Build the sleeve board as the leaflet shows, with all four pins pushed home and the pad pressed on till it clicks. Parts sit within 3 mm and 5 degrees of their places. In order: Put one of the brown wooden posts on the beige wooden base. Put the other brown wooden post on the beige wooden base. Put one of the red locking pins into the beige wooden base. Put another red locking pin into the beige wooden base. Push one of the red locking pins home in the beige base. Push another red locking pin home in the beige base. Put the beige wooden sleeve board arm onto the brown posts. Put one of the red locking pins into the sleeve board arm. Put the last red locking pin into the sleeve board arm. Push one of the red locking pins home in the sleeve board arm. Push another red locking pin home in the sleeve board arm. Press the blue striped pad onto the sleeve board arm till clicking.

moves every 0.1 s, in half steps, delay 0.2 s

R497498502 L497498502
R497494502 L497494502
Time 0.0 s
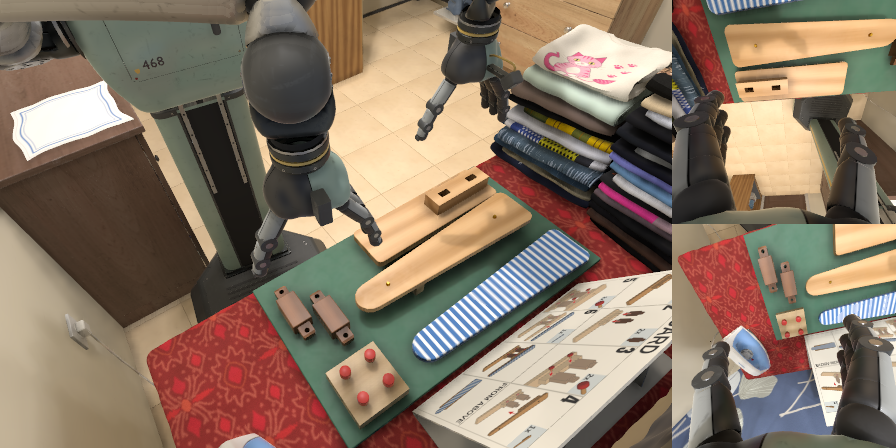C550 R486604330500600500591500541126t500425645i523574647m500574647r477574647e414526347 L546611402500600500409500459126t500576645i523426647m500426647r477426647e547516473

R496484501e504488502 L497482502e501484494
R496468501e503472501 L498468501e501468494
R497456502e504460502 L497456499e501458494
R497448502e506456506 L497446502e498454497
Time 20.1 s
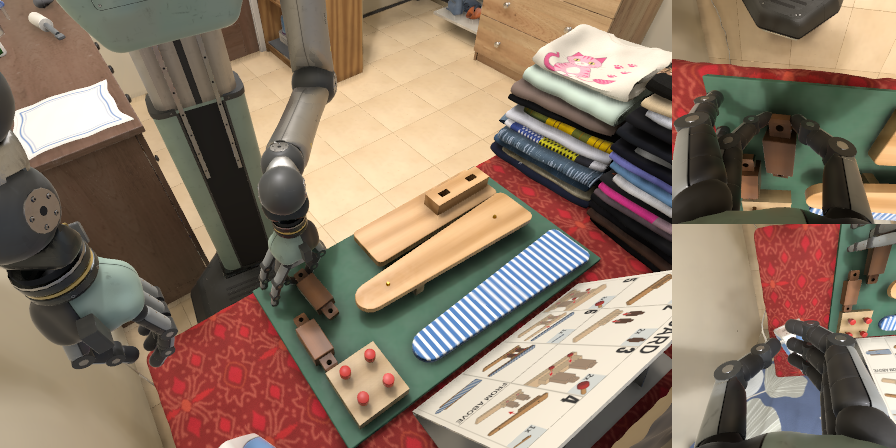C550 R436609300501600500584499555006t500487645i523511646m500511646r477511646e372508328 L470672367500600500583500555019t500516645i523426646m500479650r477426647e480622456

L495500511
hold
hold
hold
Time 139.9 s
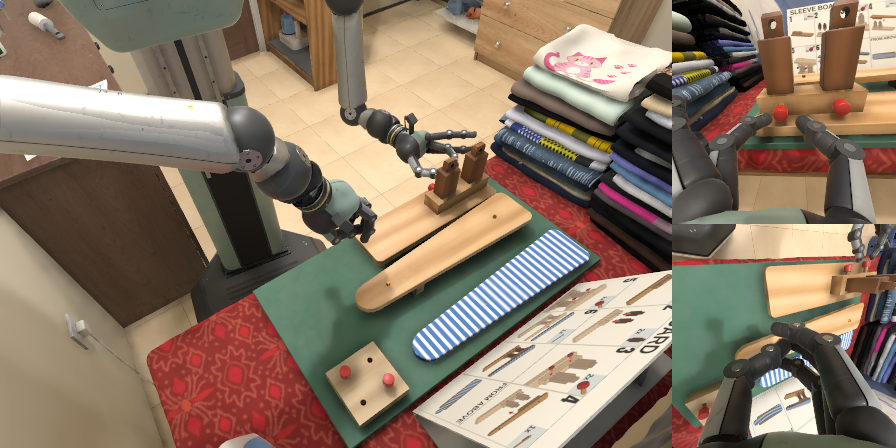C550 R502643370543586528572449547000t500499642i523495642m500510647r477495642e405550333 L554670434562500422423519439026t500523644i523398629m500479646r477401632e498599514

R541530547505500489500
R541532545
R540534543502500496500e543530536
R541536545
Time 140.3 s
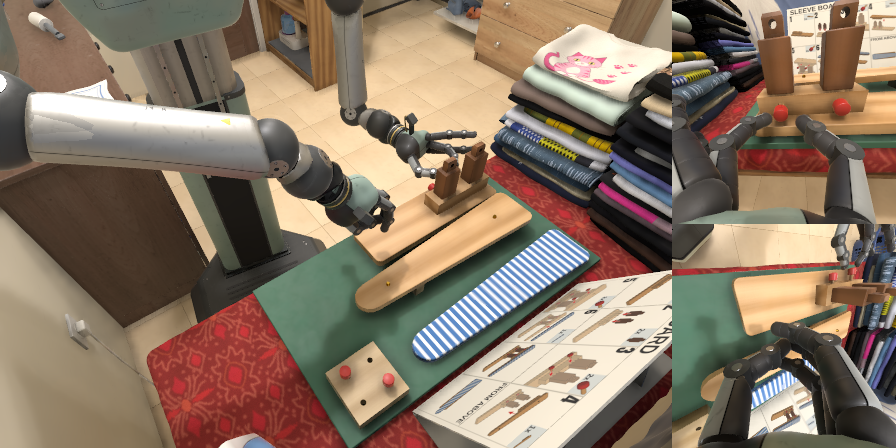C550 R512649380548582531569443545000t500499642i523495642m500510647r477495642e412558339 L554670434562500422423519439026t500523644i523398629m500479646r477401632e498599514

R540538543
R539540541
R538536535
R532530529
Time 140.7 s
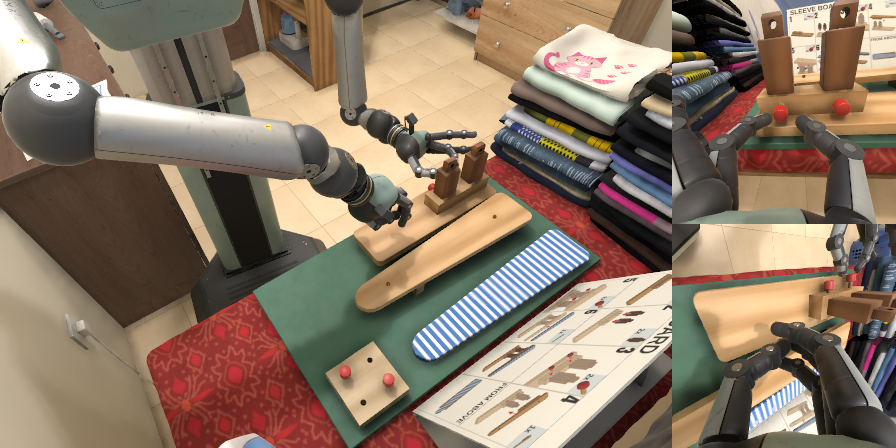C550 R521658389548582532568442545000t500499642i523495642m500510647r477495642e421564348 L554670434562500422423518439026t500523644i523398629m500479646r477401632e498599514

R522524522
R514516514
R506508508
hold
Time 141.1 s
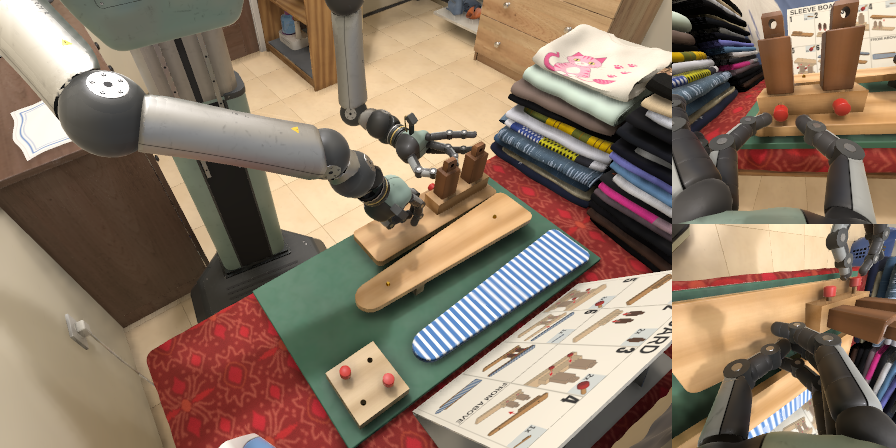C550 R527664394548582532568442545000t500499642i523495642m500510647r477495642e427569356 L554670434562500422423519439026t500523644i523398629m500479646r477401632e498599514

hold
R498498501
hold
hold
R498508501
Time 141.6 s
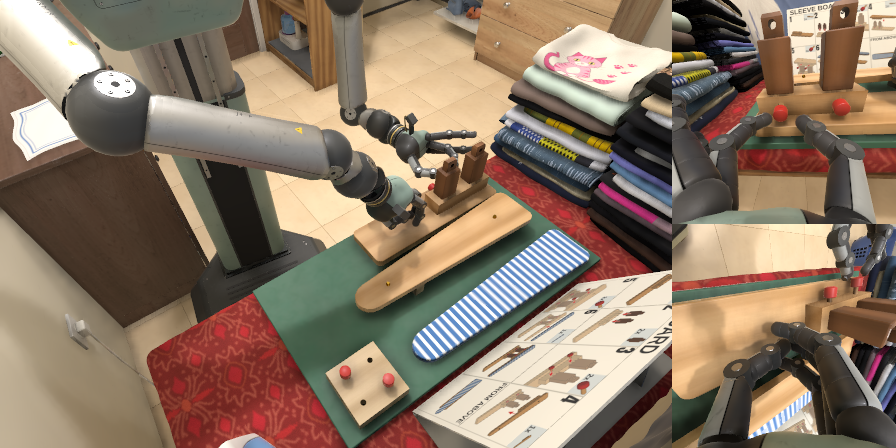C550 R528664394548582532568442545000t500499642i523495642m500510647r477495642e428569357 L554670434562500422423519439026t500523644i523398629m500479646r477401632e498599514

R498518501
R497522499
R497518499
R497510499
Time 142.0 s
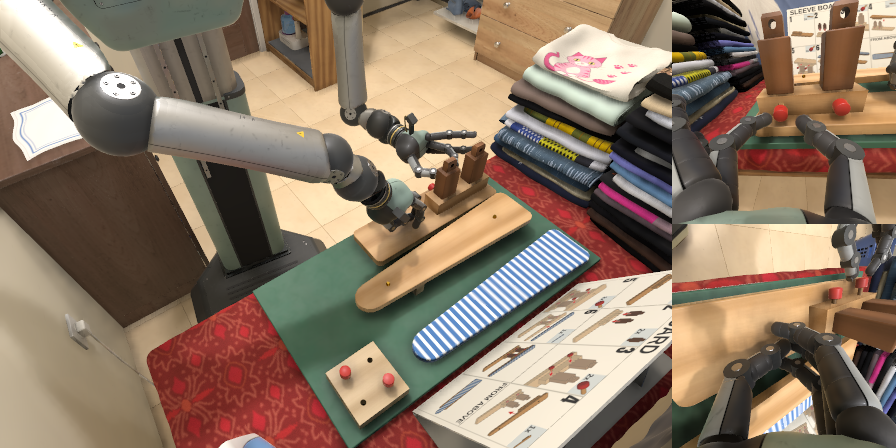C550 R528668394548582532568442545000t500499642i523495642m500510647r477495642e428571359 L554670434562500422423519439026t500523644i523398629m500479646r477401632e498599514

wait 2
R498498501
R498500501
R498504501
R498510501
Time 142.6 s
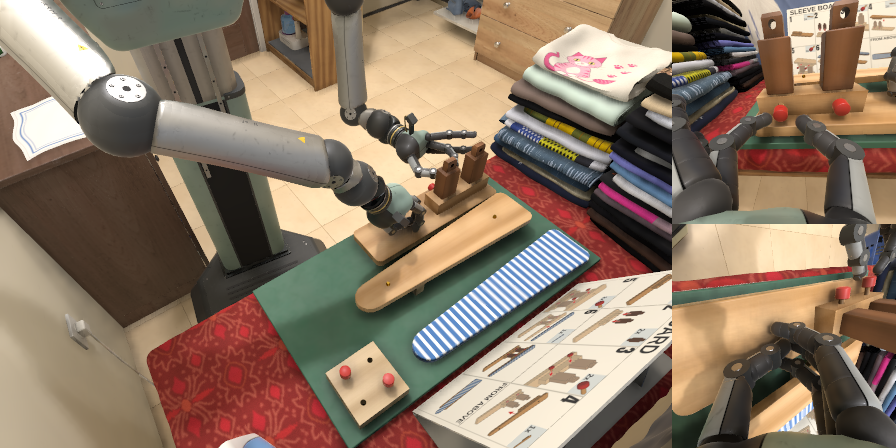C550 R528669394548582532568442545000t500499642i523495642m500510647r477495642e428572360 L554670434562500422423519439026t500523644i523398629m500479646r477401632e498599514

R497512502
R496514501t500512493i500501501m500485494r500501501
R496516501t500509495i500503502m500487495r500503502
R496518501t500505498i500505503m500489497r500505503
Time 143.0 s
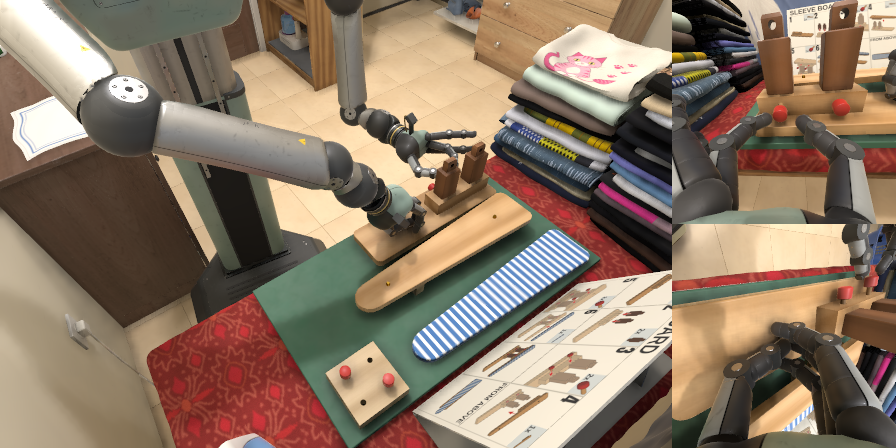C550 R528670394549581532568441545000t500499642i523495641m500510647r477495641e428573361 L554670434562500422423519439026t500523644i523398629m500479646r477401632e498599514

Rt500501500i500506504m500492498r500507504
R497520502t500499500i500507504m500492498r500507504
Rt500499500
R497518502
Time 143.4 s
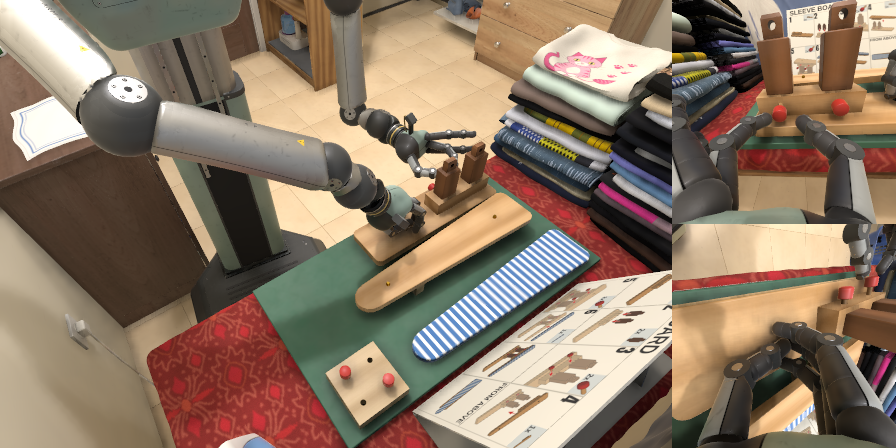C550 R528671394549581532568441545000t500499642i523497641m500511648r477499643e428573361 L554670434562500422423519439026t500523644i523398629m500479646r477401632e498599514

hold
R497518502498502501500
hold
hold
hold
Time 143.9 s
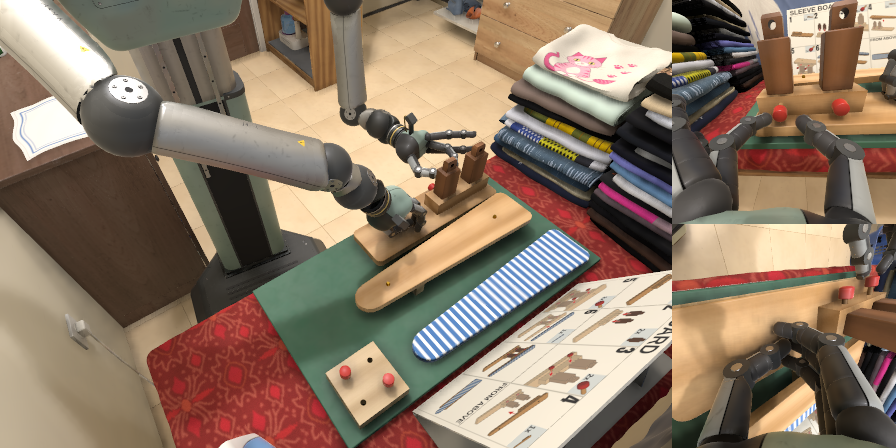C550 R528671394549581532568441544000t500499642i523498641m500511648r477502644e428573361 L554670434562500422423519439026t500523644i523398629m500479646r477401632e498599514

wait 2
Lt500498500m500503500r500497497
Lt500496500m500504500
Lm500504500
Lt500496500m500504500
Lt500496500m500504500
Lm500504500
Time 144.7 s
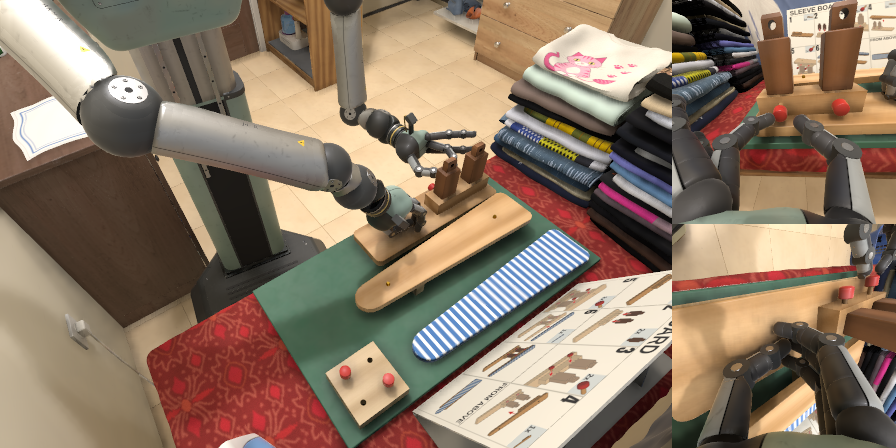C550 R528671394549581532568441544000t500499642i523498641m500511648r477502644e428573361 L554670434562500422423519439019t500519644i523398629m500483646r477401633e498599514

Lt500496500m500504500
Lm500504500
Lt500496500m500504500
Lm500504500
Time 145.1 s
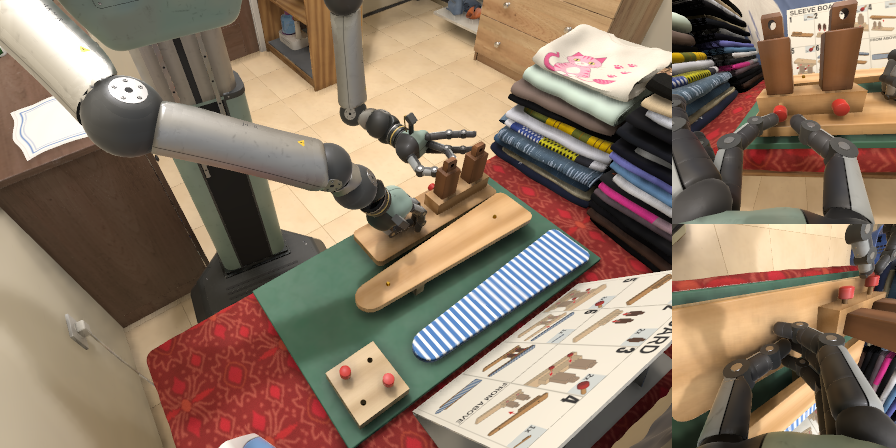C550 R528671394549581532568441544000t500499642i523498641m500511648r477502644e428573361 L554670434562500422423519439010t500515644i523398629m500487646r477402633e498599514

Lt500496500m500505500
Lt500496501m500505500
Lm500505500
Lt500496500
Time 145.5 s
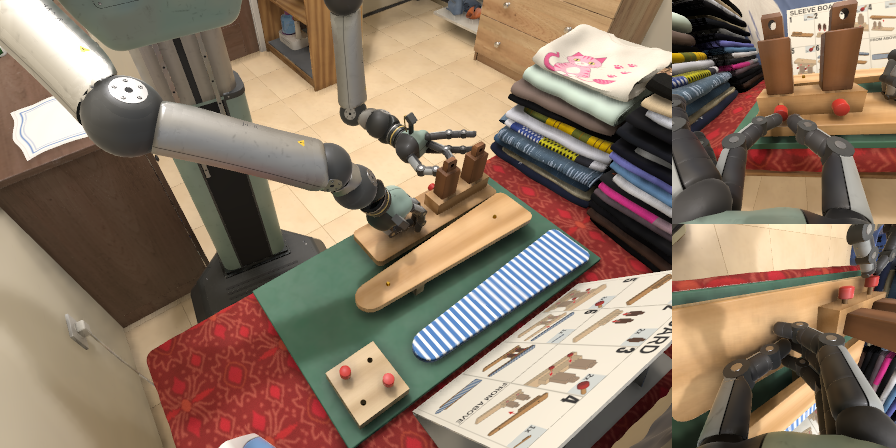C550 R528671394549581532568441544000t500499642i523498641m500511648r477502644e428573361 L554670434562500422423519439000t500511645i523398629m500493647r477402633e498599514

Lt500499500m500501500
Lt500493497i500501501m500510495r500497497
Lt500486494i500503503m500521489r500500499
Lt500480489i500505504m500530481r500503502
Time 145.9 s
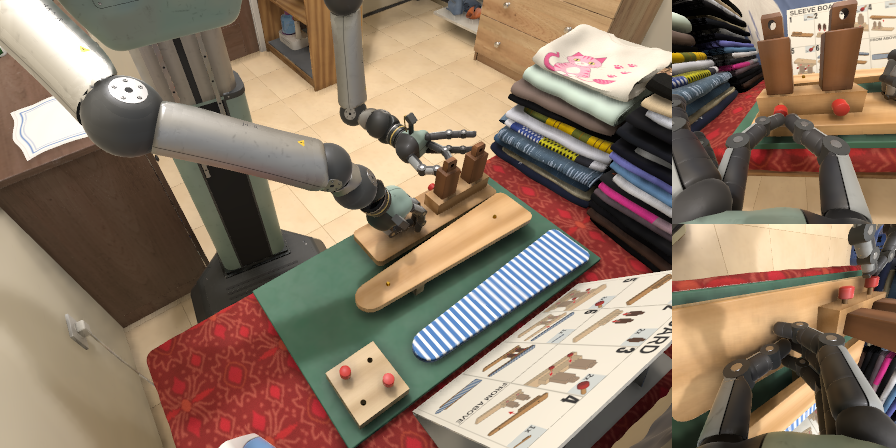C550 R528671394549581532568441544000t500499642i523498641m500511648r477502644e428573361 L554670434562500422423519439000t500509645i523398629m500495647r477402633e498599514

Lt500479488i500506505m500530480r500504503
Li500506505m500530480r500504503
Li500506505r500502501
L500500500i500507505r500501500
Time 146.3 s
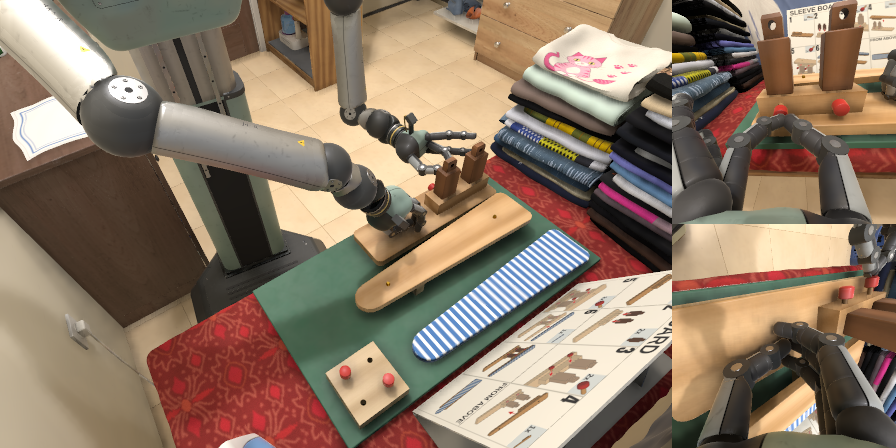C550 R528671394549581532568441544000t500499642i523498641m500511648r477502644e428573361 L554670434562500422423519439000t500507644i523404634m500496646r477410639e498599514

Li500507504
L500500500i500507504r500498499
Li500507504
Li500507504
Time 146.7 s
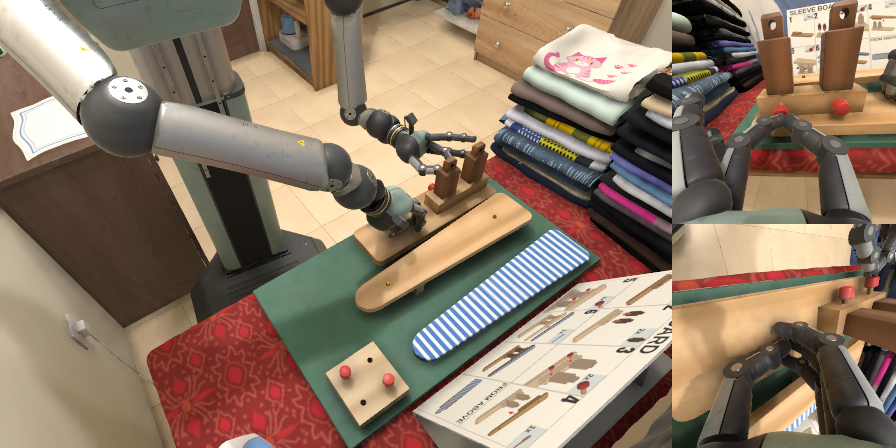C550 R528671394549581532568441544000t500499642i523498641m500511648r477502644e428573361 L554670434562500422423519439000t500507644i523412640m500496646r477415642e498599514

Li500507504
L501500497i500506503
L502500496
L504498495
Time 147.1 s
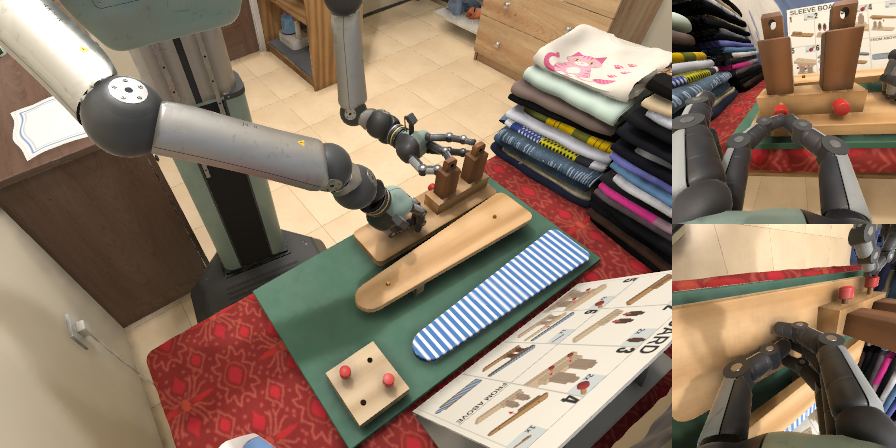C550 R528671394549581532568441544000t500499642i523498641m500511648r477502644e428573361 L554670434562500422423519439000t500507644i523420644m500496646r477411640e498599513

L504498495
L503500493
L503500493i500501500
L503500493
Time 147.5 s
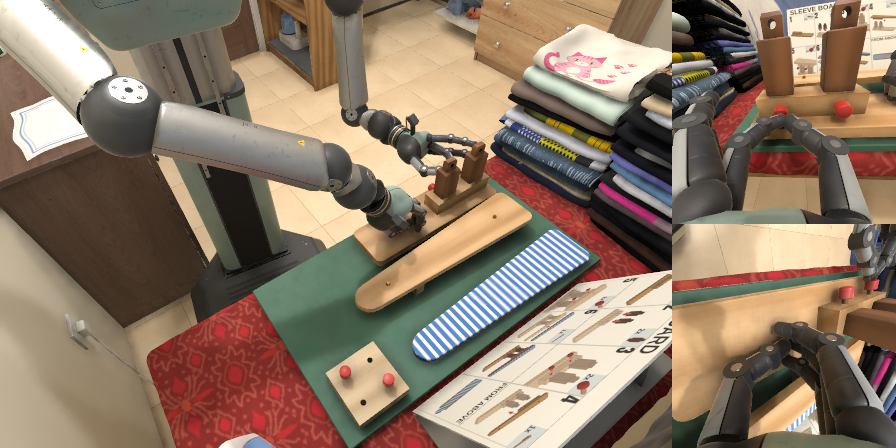C550 R528671394549581532568441544000t500499642i523498641m500511648r477502644e428573361 L555670433562500422423519439000t500507644i523422645m500496646r477411640e498599513

L504498495
L502498496
L502498496
L502500496
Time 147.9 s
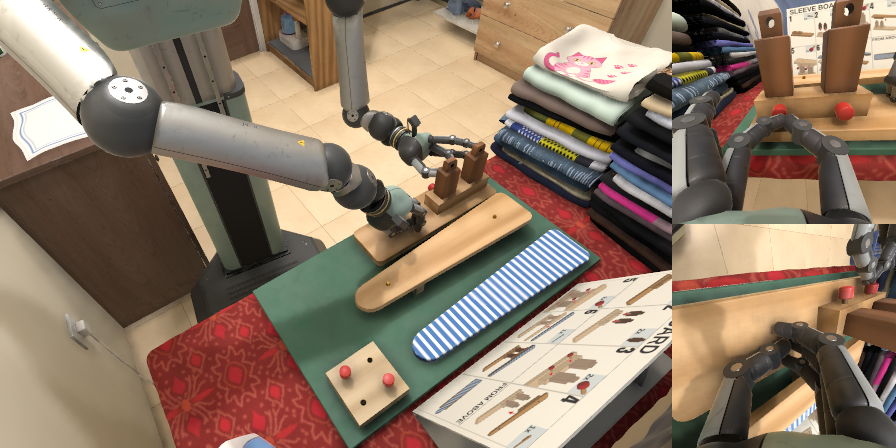C550 R528671394549581532568441544000t500499642i523498641m500511648r477502644e428573361 L556670432562500422423519439000t500507644i523423645m500496646r477411640e499600513

L502500496
L501500494
R498520504 L503500493
L504500492
